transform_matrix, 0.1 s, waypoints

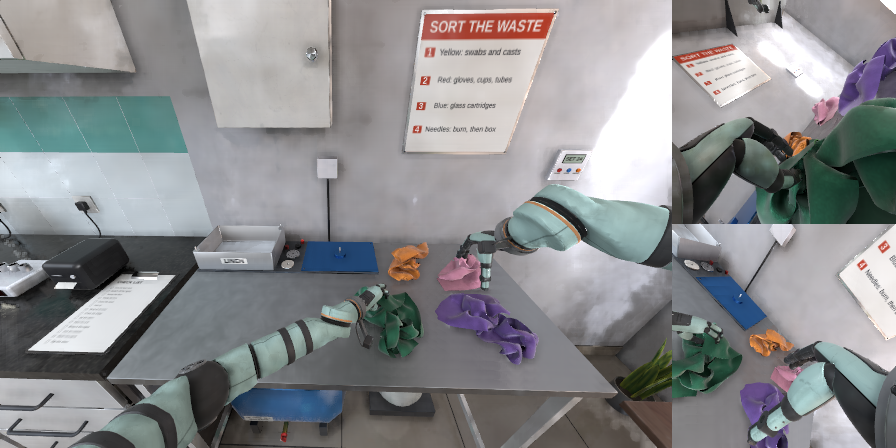R 486 -281 276, 0 0 -100, 100 0 0, 81, tips 13 -10 103, 18 89 104, 3 89 105. L 590 -126 56, 47 -44 -77, -56 52 -64, 20, tips 13 -23 104, 18 -56 106, 4 -57 105. Base. Head 2 27. Camera 109 0 599, 87 2 -50, 3 -100 0
right matrix: 0.000 1.000 -0.003 0.486 1.000 0.000 0.002 -0.281 0.002 -0.003 -1.000 0.276; gripper: 0.081; thumb: 0.013 -0.010 0.103; index: 0.018 0.089 0.104; middle: 0.003 0.089 0.105
left matrix: -0.683 -0.558 0.471 0.590 -0.730 0.523 -0.439 -0.126 -0.001 -0.644 -0.765 0.056; gripper: 0.020; thumb: 0.013 -0.023 0.104; index: 0.018 -0.056 0.106; middle: 0.004 -0.057 0.105
base: 0.000 0.000 0.000
head: 0.026 0.473

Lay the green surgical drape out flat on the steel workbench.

right matrix: 0.000 1.000 -0.001 0.486 1.000 0.000 0.001 -0.280 0.001 -0.001 -1.000 0.276
left matrix: -0.682 -0.558 0.473 0.590 -0.732 0.522 -0.439 -0.126 -0.002 -0.645 -0.764 0.056; gripper: 0.011; thumb: 0.013 -0.024 0.105; index: 0.018 -0.054 0.106; middle: 0.004 -0.054 0.106
